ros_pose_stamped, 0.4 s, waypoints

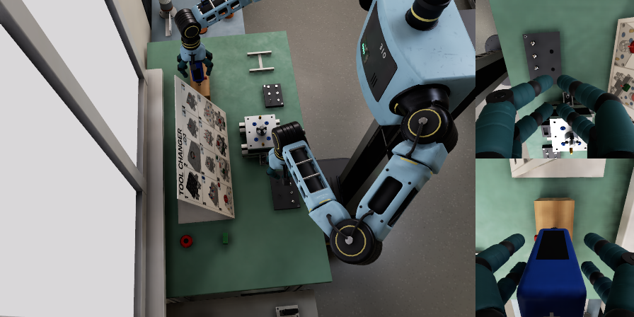R 588 -279 1007, 0 0 -100, 100 1 0, 63, tips 18 -40 131, 19 40 131, -19 40 131, -19 -40 131. L 341 146 1034, 0 1 -100, 100 -7 0, 3, tips 19 10 131, 19 -10 131, -19 -9 131, -19 10 131. Base. Camera 482 577 2106, -1 -41 -91, -100 8 -2
right_pose: {position: {x: 0.5876, y: -0.2786, z: 1.0071}, orientation: {x: 0.703, y: 0.711, z: -0.001, w: 0.001}}
right_gripper: {position: 0.0633}
right_thumb: {thumb_x: 0.0183, thumb_y: -0.0400, thumb_z: 0.1314}
right_index: {index_x: 0.0186, index_y: 0.0395, index_z: 0.1314}
right_middle: {middle_x: -0.0186, middle_y: 0.0396, middle_z: 0.1313}
right_ring: {ring_x: -0.0186, ring_y: -0.0396, ring_z: 0.1311}
left_pose: {position: {x: 0.3405, y: 0.1464, z: 1.0335}, orientation: {x: -0.730, y: -0.683, z: -0.002, w: 0.002}}
left_gripper: {position: 0.0034}
left_thumb: {thumb_x: 0.0186, thumb_y: 0.0100, thumb_z: 0.1311}
left_index: {index_x: 0.0186, index_y: -0.0096, index_z: 0.1309}
left_middle: {middle_x: -0.0186, middle_y: -0.0093, middle_z: 0.1306}
left_ring: {ring_x: -0.0186, ring_y: 0.0097, ring_z: 0.1308}
base: {forward: 0.0000, left: 0.0000, turn_left: 0.000}

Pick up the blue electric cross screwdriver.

right_pose: {position: {x: 0.5868, y: -0.2788, z: 1.0049}, orientation: {x: 0.703, y: 0.711, z: 0.000, w: 0.002}}
right_gripper: {position: 0.0638}
right_thumb: {thumb_x: 0.0183, thumb_y: -0.0395, thumb_z: 0.1313}
right_index: {index_x: 0.0186, index_y: 0.0393, index_z: 0.1314}
right_middle: {middle_x: -0.0186, middle_y: 0.0392, middle_z: 0.1312}
right_ring: {ring_x: -0.0186, ring_y: -0.0399, ring_z: 0.1311}
left_pose: {position: {x: 0.3404, y: 0.1463, z: 1.0336}, orientation: {x: -0.730, y: -0.683, z: -0.002, w: 0.002}}
left_gripper: {position: 0.0033}
left_thumb: {thumb_x: 0.0186, thumb_y: 0.0096, thumb_z: 0.1303}
left_index: {index_x: 0.0186, index_y: -0.0090, index_z: 0.1310}
left_middle: {middle_x: -0.0186, middle_y: -0.0094, middle_z: 0.1306}
left_ring: {ring_x: -0.0186, ring_y: 0.0096, ring_z: 0.1308}
base: {forward: 0.0000, left: -0.0001, turn_left: 0.000}
